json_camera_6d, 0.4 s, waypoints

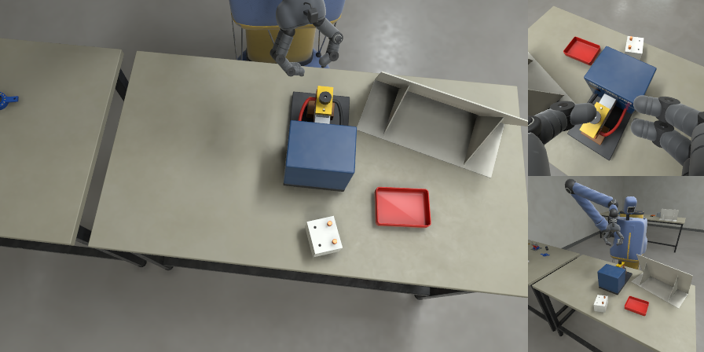R 112 -257 1005, 23 78 58, -94 32 -6, 41, tips 0 -35 161, 15 29 160, -15 29 160. Base. Camera 1192, -1 -32 -95
{"arm": {"position": [0.112, -0.257, 1.005], "rotation": [0.235, 0.529, -0.815, -0.944, 0.323, -0.062], "gripper": 0.041, "thumb": [0.000, -0.035, 0.161], "index": [0.015, 0.029, 0.160], "middle": [-0.015, 0.029, 0.160]}, "base": [0.000, 0.000, 0.000]}

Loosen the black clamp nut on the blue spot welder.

{"arm": {"position": [0.133, -0.279, 1.048], "rotation": [0.480, 0.565, -0.671, -0.841, 0.514, -0.169], "gripper": 0.040, "thumb": [0.000, -0.032, 0.158], "index": [0.015, 0.031, 0.160], "middle": [-0.015, 0.031, 0.160]}, "base": [0.000, 0.000, 0.000]}
